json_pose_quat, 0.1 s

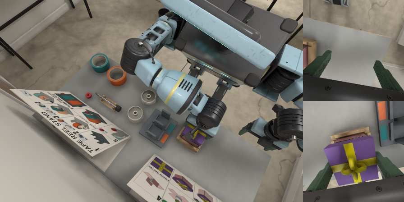R 413 83 915, 0 0 -100, -1 -100 0, 88. L 336 283 952, 0 0 -100, 2 100 0, 94. Base. Camera 682 40 1644, -34 -24 -91, -56 83 -1
{"right": {"position": [0.413, 0.083, 0.915], "rotation": [0.000, -1.000, 0.006, 0.000], "gripper": 0.088}, "left": {"position": [0.336, 0.283, 0.952], "rotation": [0.001, -0.009, -1.000, 0.000], "gripper": 0.094}, "base": [0.000, 0.000, 0.000]}

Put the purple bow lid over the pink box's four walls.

{"right": {"position": [0.412, 0.082, 0.914], "rotation": [0.007, -1.000, 0.006, -0.006], "gripper": 0.079}, "left": {"rotation": [0.000, -0.009, -1.000, 0.000]}}
